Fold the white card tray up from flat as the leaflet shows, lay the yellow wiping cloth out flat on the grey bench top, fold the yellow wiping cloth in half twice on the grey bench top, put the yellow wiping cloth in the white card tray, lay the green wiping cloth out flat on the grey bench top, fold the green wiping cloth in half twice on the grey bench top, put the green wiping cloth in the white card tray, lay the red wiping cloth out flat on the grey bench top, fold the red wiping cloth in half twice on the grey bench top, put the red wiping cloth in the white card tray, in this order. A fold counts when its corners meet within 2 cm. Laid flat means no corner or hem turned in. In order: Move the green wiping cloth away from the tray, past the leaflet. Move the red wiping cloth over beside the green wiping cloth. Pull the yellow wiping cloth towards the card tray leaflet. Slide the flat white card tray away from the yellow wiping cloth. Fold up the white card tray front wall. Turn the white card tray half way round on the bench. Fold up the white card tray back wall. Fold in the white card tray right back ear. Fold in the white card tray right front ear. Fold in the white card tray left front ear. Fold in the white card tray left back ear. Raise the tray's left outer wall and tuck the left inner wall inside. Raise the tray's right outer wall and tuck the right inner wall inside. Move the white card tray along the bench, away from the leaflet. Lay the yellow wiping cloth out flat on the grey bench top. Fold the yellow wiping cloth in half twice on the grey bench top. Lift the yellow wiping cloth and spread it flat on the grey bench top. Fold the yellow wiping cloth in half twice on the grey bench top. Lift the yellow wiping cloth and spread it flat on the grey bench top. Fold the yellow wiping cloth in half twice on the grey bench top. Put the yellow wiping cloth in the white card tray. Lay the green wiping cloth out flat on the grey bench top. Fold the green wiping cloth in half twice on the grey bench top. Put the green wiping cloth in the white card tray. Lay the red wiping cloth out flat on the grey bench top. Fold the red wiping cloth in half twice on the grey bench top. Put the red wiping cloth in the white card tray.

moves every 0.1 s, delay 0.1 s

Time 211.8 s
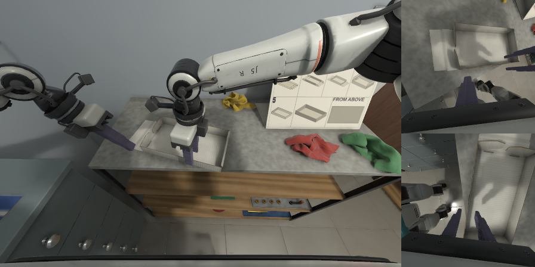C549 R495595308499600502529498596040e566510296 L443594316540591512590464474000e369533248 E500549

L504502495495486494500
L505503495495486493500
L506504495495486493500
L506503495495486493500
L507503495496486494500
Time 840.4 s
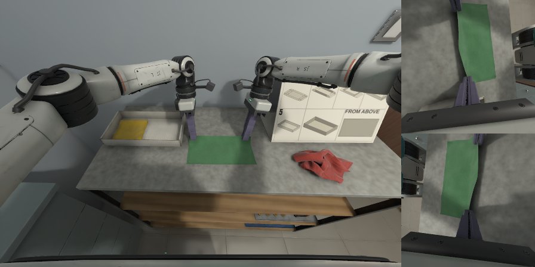C549 R547607338488595473503528596002e590524294 L497611339512595471498471404002e440535299 E500549

hold
hold
hold
R500499504502500500515 L500499504502500500514
R500499509504500500531 L500499508504500500531
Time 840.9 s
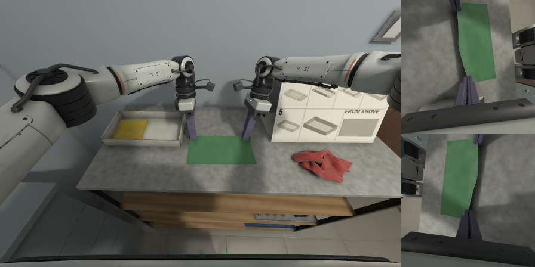C549 R547607338488596473503527596002e590523294 L497611339512595472498472404002e439534299 E500549

R500498509505500500500 L500497508504500500500
R500497507505500500540 L501497507504500499540
R500495505504500500540 L501496506505500499529
R501494504504500500523e504490497 L500494504505500500500
R501491503505500500500 L500490503505500500500
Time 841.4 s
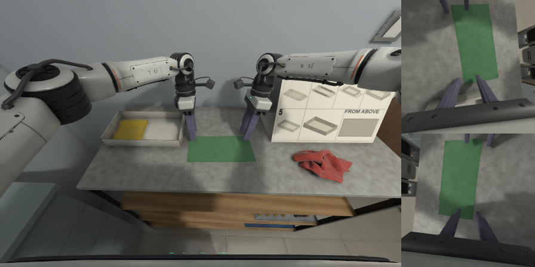C549 R547605342488597481503519598050e592522293 L497609343513597480498480402050e437533299 E500549

R501488501506500500500 L500487501506500500500
R500484499506500500500 L500484499506500500500
R500480498506500500500 L500481498506500500500
R500481498506500500500 L500481497506500500500
R500484498506500501500 L499483497506501500505e488484496
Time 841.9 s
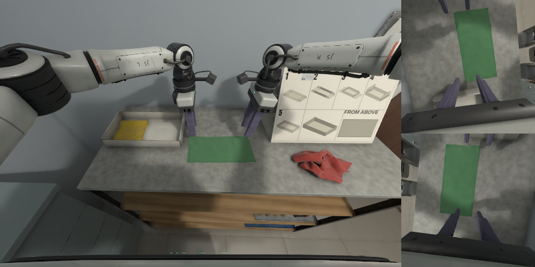C549 R547597341488599493503508600050e597515289 L497601344513599491498492400050e431527298 E500549

R499488496504500504500 L500488497504505500500
R500490493502500508500 L501492495502510500509
R502491491501500510500 L503493494502513501500
R504491489501500510500 L505493493502514501504
R505492488501500510500 L508493492502514501500
